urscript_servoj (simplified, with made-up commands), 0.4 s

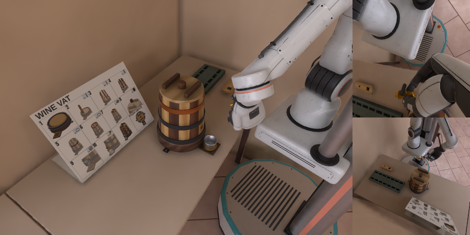R joints -79 4 122 -51 97 -108, 254 251 998, 77 -47 -44, -56 -17 -81, 0, tips 23 51 175, 24 82 177, 9 64 89, -15 60 80, -31 60 72. Torso joints 483. Camera -69 865 1533, 53 -51 -68, -69 -72 0
servoj([-1.3812, 0.0704, 2.1291, -0.8881, 1.7011, -1.8814])
rq_move(254)
set_thumb([0.023, 0.051, 0.175])
set_index([0.024, 0.082, 0.177])
set_middle([0.009, 0.064, 0.089])
set_ring([-0.015, 0.060, 0.080])
set_little([-0.031, 0.060, 0.072])
set_torso([0.483])

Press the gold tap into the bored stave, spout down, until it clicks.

servoj([-1.4577, 0.1677, 2.1389, -0.9583, 1.6883, -2.0472])
rq_move(255)
set_thumb([0.026, 0.072, 0.167])
set_index([0.026, 0.061, 0.168])
set_ring([-0.015, 0.061, 0.079])
